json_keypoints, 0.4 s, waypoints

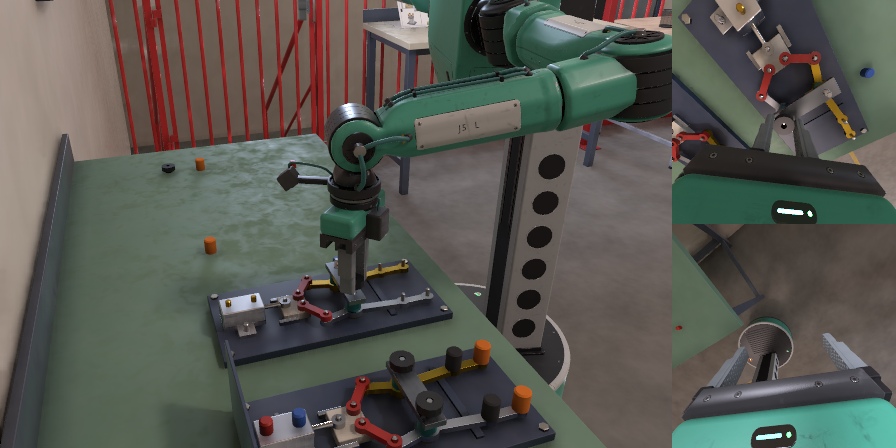R 456 -321 1144, -1 0 -100, -9 -100 0, 110. L 406 684 934, 0 0 -100, -49 -87 0, 29. Base. Camera 471 1393 1397, -5 -88 -47, -100 6 0
{"right": {"points": [456.3, -321.4, 1263.6, 461.5, -256.5, 1143.7, 449.8, -385.9, 1143.5]}, "left": {"points": [406.4, 683.6, 1054.0, 394.1, 662.7, 934.0, 418.1, 705.0, 934.0]}, "base": [0.0, 0.0, 0.000]}

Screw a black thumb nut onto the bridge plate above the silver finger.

{"right": {"points": [456.2, -321.6, 1263.6, 460.6, -256.7, 1143.7, 450.4, -386.3, 1143.5]}, "left": {"points": [407.4, 684.2, 1047.7, 402.1, 675.6, 927.7, 411.9, 693.1, 927.7]}, "base": [-0.2, 0.9, 0.000]}
